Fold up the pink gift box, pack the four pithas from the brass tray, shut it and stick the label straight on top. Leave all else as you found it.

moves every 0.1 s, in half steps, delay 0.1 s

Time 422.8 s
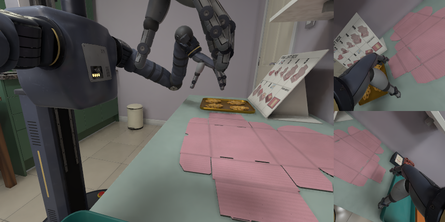C515 R499497314500600500597500477096t515488623i521606624m504606625r487607622l472604602e439497265 L535520421500600500403500523096t515512623i521394624m504394625r487393622l472396602e504523488

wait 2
Re494496499 Le495498503
R500502500e490492498 L500502500e491494506
Re486488497 Le488490510
Re482484496 Le485488511
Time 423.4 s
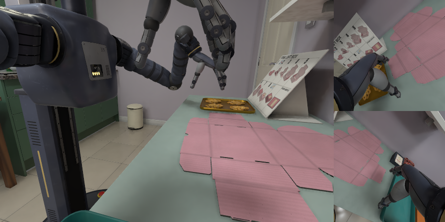C515 R499498314500600500597500477096t515488623i521606624m504606625r487607622l472604602e438496265 L535520420500600500403500523096t515512623i521394624m504394625r487393622l472396602e503523488

Re480480496 Le483484511
Re478476496 Le481482512
Re476474495 Le479478514
Re475472495 Le479476514
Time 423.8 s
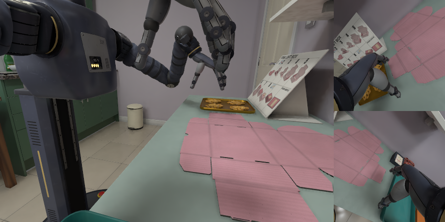C515 R499498314500600500597500477096t515488623i521606624m504606625r487607622l472604602e434492264 L535520421500600500403500523096t515512623i521394624m504394625r487393622l472396602e500519491

Re476472497 Le479476514
Re476472497 Le479476512
Re478470498 Le480478510
Re482472498 Le482480509
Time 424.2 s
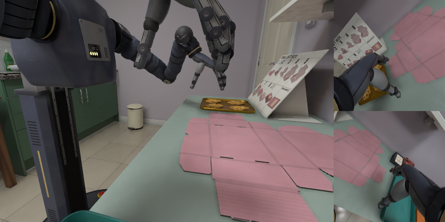C515 R499498314500600500597500477096t515488623i521606624m504606625r487607622l472604602e429485263 L535520421500600500403500523096t515512623i521394624m504394625r487393622l472396602e495514494

R500498500e486478499 L500500500e486480507
Re488482500 L500498500e489484506
R500498500
Re496492499 Le495494503
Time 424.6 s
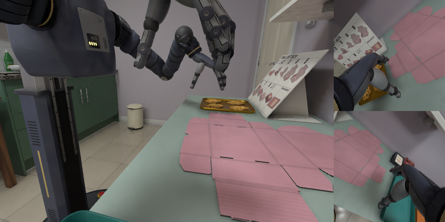C515 R499498314500600500597500477096t515488623i521606624m504606625r487607622l472604602e425480263 L535520421500600500403500523096t515512623i521394624m504394625r487393622l472396602e492510495

hold
hold
hold
hold
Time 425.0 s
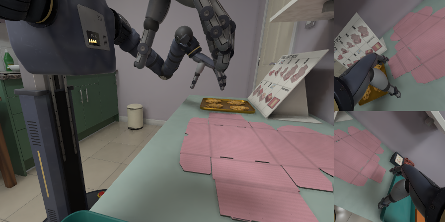C515 R499498314500600500597500477096t515488623i521606624m504606625r487607622l472604602e425479263 L535520421500600500403500523096t515512623i521394624m504394625r487393622l472396602e491509496

hold
Ri498500500m500487500r500495501
Ri496500500m500461491r500472499l501485506
Ri495500500m501444468r501440477l505454502
Rm502454454r502441452l507437478
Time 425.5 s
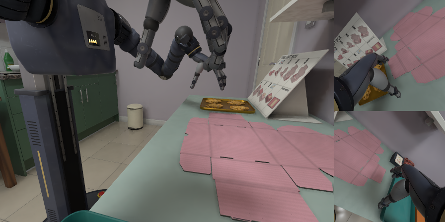C515 R499497314500600500597500477089t515488623i518605624m504579621r487588622l472595606e425479263 L535520421500600500403500523096t515512623i521394624m504394625r487393622l472396602e491509496

Ri498500500m502477460r505466447l506453454
Rm501494479r503492468l504481457
Rr500500492l500500479
Rr500500498l501500496
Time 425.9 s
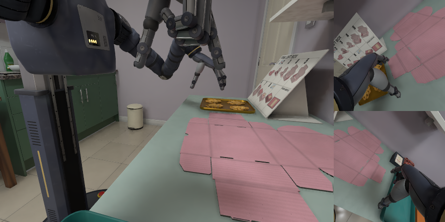C515 R499497314500600500597500477072t515488623i516605624m506544576r491540568l478538564e425479263 L535520421500600500403500523096t515512623i521394624m504394625r487393622l472396602e491509496

R500502502t500506501i500494501m500500499r499500498l501500497 L500500498500502500500t500494501i500506501m500507500r500507500l500505503
R500508508500500498500t500512501i500489501 L502504492500508500500t500489501i500512501m500512500r500512500l500509505
R503514517499500496500t500513501i500488501 L504508482500514500500t500488501i500513501m500512500r500512500l500509504
R503522525499500496500t500511498i499487493 L507512475500522500500t500487500i500512500m500512500r500512500l501510504
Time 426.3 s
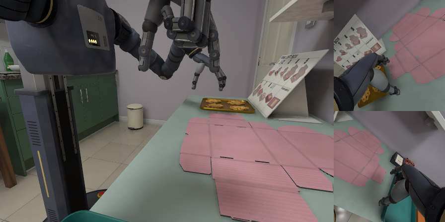C515 R499499315501600500597499477059t515496624i516596625m506544574r490540567l479539560e425480263 L535521419500600500404500527086t515504624i521404626m504403625r488402622l472402606e491509495

R504528529499498494500t500511492i500486487 L510514471498526500500t500488500i500511500m500512500r500512500l501508503
R506530530497498493500t501513483i501487483 L510516469498528500500t500488500i500511500m500512500r500512500l500513502
R506530532499500494500t501510485i501494491 L509516467498530498500t500487500i500511500m500512500r500512500l500514501
R506530532499500494500t499504492i500497495 L509516467498530498500t500489500i500512500m500512500r500512500l500511500
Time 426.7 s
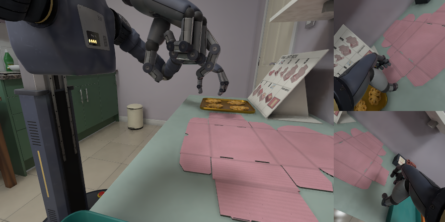C515 R500505321505600499597494478033t517513613i516578610m506544574r490540566l479539559e428484265 L537524413500600500411500545057t515489624i521418626m504417625r488417622l473416610e492510494

R505530534499500494500t499500500i499500500 L509516467498528500500t500490500i500512500m500512500r500512500l500510499
R507530534499500494500t500507500i501493497m500500498r500501498l500501499 L509516465500528500500t500491500i500512500m500512500r500512500l500511500
R510532533497500493500t500501499i500501500m500499500r500501500l500501500 L511514466500528500500t500491500i500506500m500505500r500505500l500504500
R510532533497500493500t501510496i501493497m500500498r500501498l500500499 L509516467498528500500t500497500i500504500m500505500r500505500l500504500
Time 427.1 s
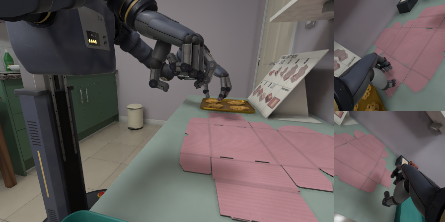C515 R502511329510599498597490478026t516518609i516574607m506544573r490540566l479539559e433491268 L539528405500600500423501564030t515477625i521433626m504432625r488432622l472430609e494510491

R508530532499498494500t500499498i499502500m500500501r500500501l500500501 L508516469498528500500t500496500r500502500
R505530534499498494500i500501500 L510516469498528498500t500496499i500504499m500502499
R503530533499500494500 L511516468498528498500t500499500i500501500m500501500
R504530531499500494500 L509516467498528500500t500499500
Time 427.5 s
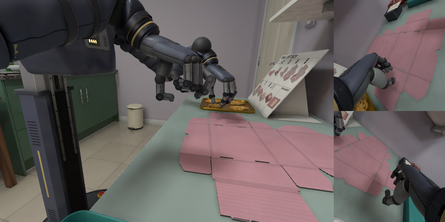C515 R504518336515599497597485479026t516519607i516575607m506544574r490540566l478539560e438498273 L541531398501600499439502579021t515471624i521436625m504435625r488435622l472432609e496511487

R504532529497500493500i500501500 L509516467498528500500
R506532530498500491500 L509516467500528500500
R508532532499498494500 L510516469500528500500
R508530532499498494500 L510516469498528500500
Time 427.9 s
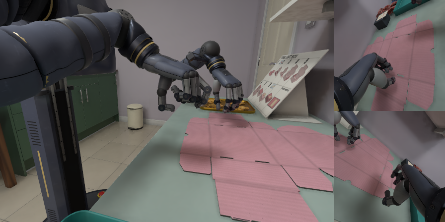C515 R505525342520598495596479479027t516518607i516576607m506544574r490540566l478540560e440505278 L543535391500600498457502590021t515471624i521435626m504435625r488435622l472432609e499511482

R506530532499500494500e512524523 L509516467498528500500
R505530534499500494500 L509514467498528498500
R507530534499500494500 L509514467498528498500
R505532534497500493500 L508516469500528500500
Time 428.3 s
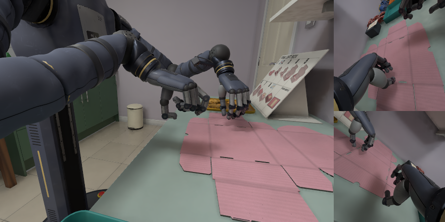C515 R507532350524597495595475480027t516518607i516576607m506544574r490540566l478540560e443511283 L545538384501600497477503597021t515471624i521435626m504435625r488435622l472432609e502510475

R506530530497498493500 L510514471500526500500
R505526526499498494500 L510512473498524500500
R504522521501500494500 L507510477498520500500
R503516515 L504508482500516500500
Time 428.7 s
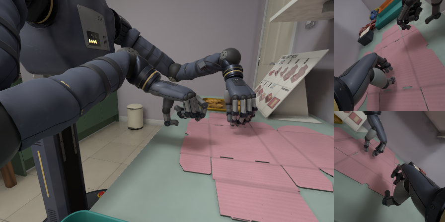C515 R509538356529596494594471481027t516518607i516576607m506544574r490540566l478540560e444516289 L547542377500600497497503600021t515471624i521435626m504435625r488435622l472432609e505509467

R502508511498500498500 L502506490500510500500
R501504506
L500500500
hold
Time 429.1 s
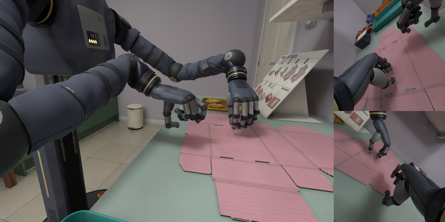C515 R509540358530595493593469481027t516518607i516576607m506544574r490540566l478540560e444518291 L548543375500600497503503600021t515471624i521435626m504435625r488435622l472432609e506509464

hold
R502506498501500504500 L500506500
R504514499502500509500 L500510500502500498500
R507522497504500511500 L498512498504500499500
R507530497503500515500e505494497 L498512498
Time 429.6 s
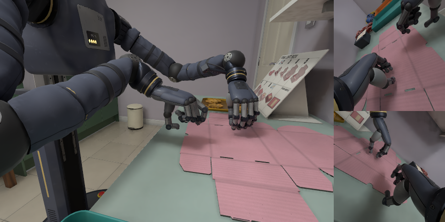C515 R510541358527596494594472480027t516518607i516576607m506544574r490540566l478540560e444518291 L548544375500600497503503600021t515471624i521435626m504435625r488435622l472432609e506509464

R507532497503500515500 L500512500504500501500
R507526497503500513500 L500512500
R504518499502500511500
R504512501500500508500 L500504500
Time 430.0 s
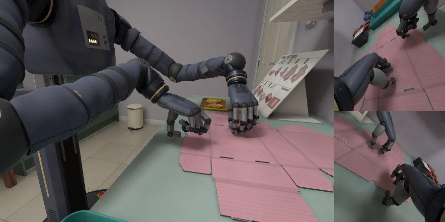C515 R511548357517598497596483480027t516518607i516576607m506544574r490540566l478540560e445518291 L548546375500600500503500600021t515471624i521435626m504435625r488435622l472432609e506509462

R502508500 L500504500
L498504500
R500504500 L498506500
R500506500 L500508500
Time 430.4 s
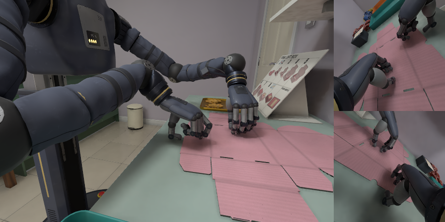C515 R511550357513599497597486480027t516518607i516576607m506544574r490540566l478540560e445518291 L548547375500600500503500600021t515471624i521436626m504435625r488435622l472432609e506509462

R500506500
L500510502t500499500i500499500
R502502500
hold
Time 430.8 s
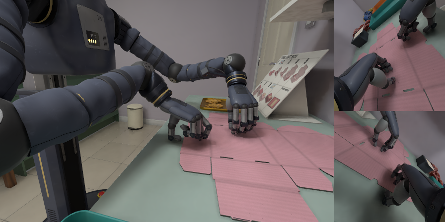C515 R511551357514599497597486480027t516518607i516576607m506544574r490540566l478540560e445518291 L548547375500600500503500600021t515471624i521436625m504435625r488435622l472432609e506509462

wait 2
R502502498
R504502499
R504502499
R506500499
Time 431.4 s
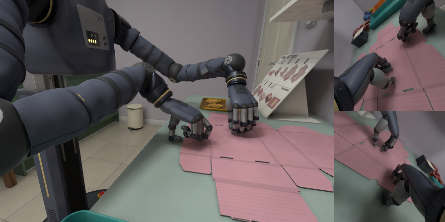C515 R511551357514599497597486480027t516518607i516576607m506544574r490540566l478540560e445518291 L548547375500600500503500600021t515471624i521435625m504435625r488435622l472432609e506509462

R509500498
R509502498
R507502497
R507502497 Li501499500
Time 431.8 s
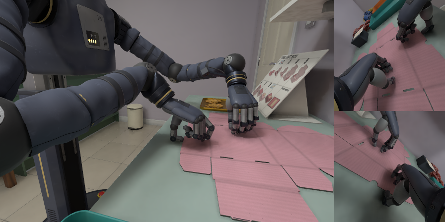C515 R513551357513599497597486480028t516517607i516576607m506544574r490540566l478540560e445518291 L548547375500600500503500600021t515471624i521435625m504435625r488435622l472432609e506509462

R509502498
R509502498
R508502500
R508502500t501501499
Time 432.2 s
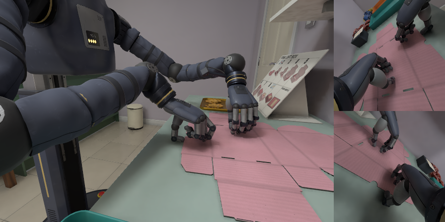C515 R513551356513599497597486480028t516517607i516576607m506544574r490540566l478540560e445518291 L548547375500600500503500600021t514471624i522435625m504436625r488435622l472432609e506509462

Rt501502499 Li499500500
hold
hold
hold
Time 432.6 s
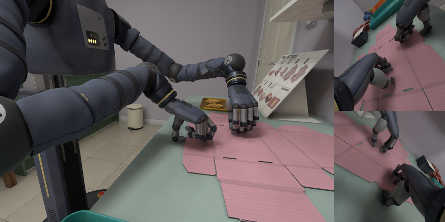C515 R514551356513599497597486480028t516517606i516576607m506544574r490540566l478540560e446518291 L548547375500600500503500600020t514471624i521435625m504436625r488435622l472432609e506509462

Lt502501501
R504500501 Lm500499500
R504498501502500502500
R504498501501500504500 Lt503501500
R504498499501500506500
R504496499501500506500 L498510500t503502500m500501500
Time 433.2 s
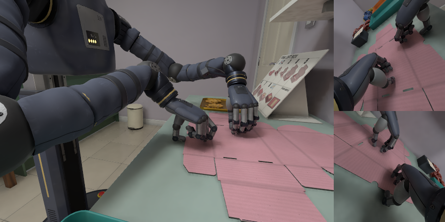C515 R514551356511599497597489480027t516517607i516576607m506544574r490540566l478540560e446518292 L548547375500600500503500600021t514470624i521435625m504435625r488435622l472432609e506509462

R506494499502500509500
R506494501501500513500
R506494501501500513500
R506494499503500515500
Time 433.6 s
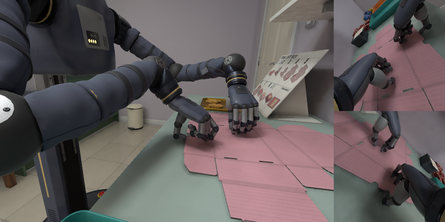C515 R514550356504600499598496480027t516518606i516576607m506544574r490540566l478540560e448517292 L548547375500600500503500600021t515471624i521435625m504436625r488435622l472432609e506509462

R504494499503500517500t500499500
R502492498503500517500 Lm500499500
R504492499504500519500 Lt503501501i501500501
R504494499504500519500e522486504
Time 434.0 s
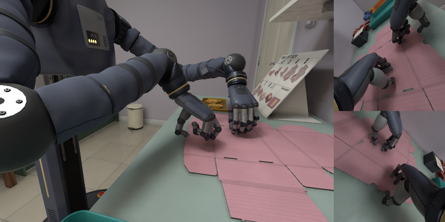C515 R515549356492600501598508480027t516518606i516576607m506544574r490540566l478540560e452516293 L548547375500600500503500600021t515471624i521435625m504435625r488435622l472432609e506509462

R504494499502500519500
R504494501501500515500
Li500499500
hold
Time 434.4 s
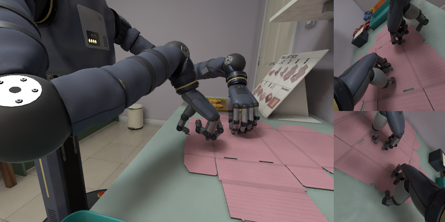C515 R515547356480598503596521480027t516518606i516576607m506544574r490540566l478540560e456513295 L548547375500600500503500600021t515471625i521436626m504435625r488435622l472432609e506509462

hold
R498502502499500494500
R491504504499498487500
R484508507498496479500 Li500499500
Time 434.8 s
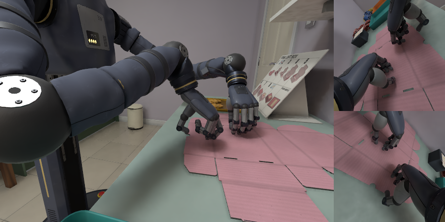C515 R515548357483598503596517480027t516518606i516576607m506544574r490540566l478540560e456514294 L548547375500600500503500600021t515471625i521436626m504435625r488435622l472432609e506509462

R482512510497496473500 Li500499499
R484512509497498473500
R491512506497498477500 L498510502
R497512504497500483500
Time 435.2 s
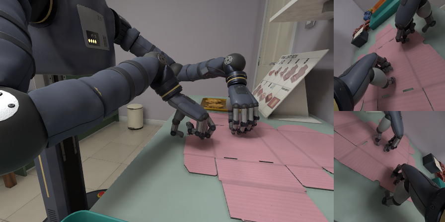C515 R512550358501600500598499482027t516518606i516576607m506544574r490540566l478540560e450516292 L548547375500600500503500600021t515471625i521435625m504435625r488435622l472432609e506509462

R500510500498500489500 Lt503502500i500500501
R502508498499500494500
R504508499
hold
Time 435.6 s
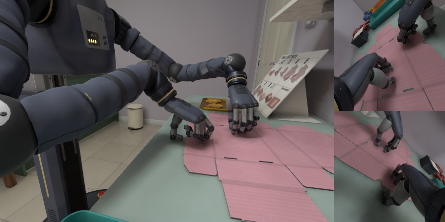C515 R512552358509600499598491482027t516518606i516576607m506544574r490540566l478540560e447518292 L548547375500600500503500600022t516471624i521435625m504435625r488435622l472432609e506509462

R504504499
R508504500 Lt501501500
R509504498
R509504498
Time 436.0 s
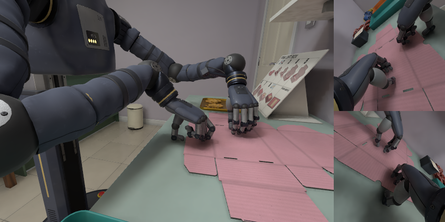C515 R513552358509600499598491482027t516518606i516576607m506544574r490540566l478540560e447518292 L548547375500600500503500600022t516472624i521435626m504435625r488435622l472432609e506509462

R507504497
R507504497
R507504497
R506504499 Lt500500501
